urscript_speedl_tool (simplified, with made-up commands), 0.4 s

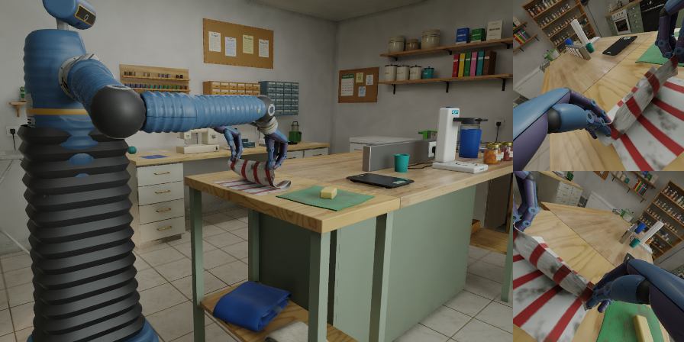R 48 203 1266, -11 98 16, 69 -4 73, 0, tips 12 36 143, 18 47 144, 6 50 145, -10 39 136. L -95 202 1445, 13 97 -19, -88 2 -48, 0, tips 15 -38 143, 24 -49 144, 5 -50 144, -10 -44 137. Camera 1210, 0 17 98, 100 0 0

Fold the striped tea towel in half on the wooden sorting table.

right: speedl(in_tool([-0.010, -0.044, 0.071, 0.34, -0.41, -0.23]), a=5)
right: rq_move(255)
right: set_thumb([0.000, 0.000, 0.000])
right: set_index([0.000, 0.000, 0.000])
right: set_middle([0.000, 0.000, 0.000])
right: set_ring([0.000, 0.000, 0.000])
left: speedl(in_tool([0.003, 0.052, 0.073, -0.32, -0.48, 0.33]), a=5)
left: rq_move(255)
left: set_thumb([0.002, -0.025, -0.008])
left: set_index([-0.003, 0.013, -0.007])
left: set_middle([0.001, 0.007, -0.005])
left: set_ring([0.000, 0.000, 0.000])
